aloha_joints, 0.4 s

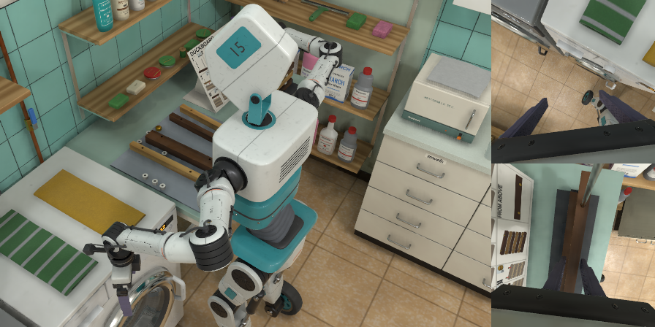R joints 118 82 -127 71 -84 82 74, 391 -632 929, 0 -1 -100, -100 -7 0, 35. L joints 55 136 -78 130 100 -64 35, 150 517 947, 0 0 -100, 64 -77 -1, 128. Torso joints 388. Base. Camera -519 990 2254, 38 -60 -71, -82 -57 5
[0.957, 2.365, -1.368, 2.273, 1.751, -1.118, 0.611, 1.00, 2.059, 1.438, -2.225, 1.246, -1.463, 1.430, 1.283, 0.28, 0.388, 0.000, 0.000, 0.000]

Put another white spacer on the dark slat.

[0.957, 2.365, -1.368, 2.274, 1.751, -1.118, 0.612, 1.00, 2.117, 1.447, -2.169, 1.248, -1.498, 1.539, 1.284, 0.28, 0.388, 0.000, 0.000, 0.000]
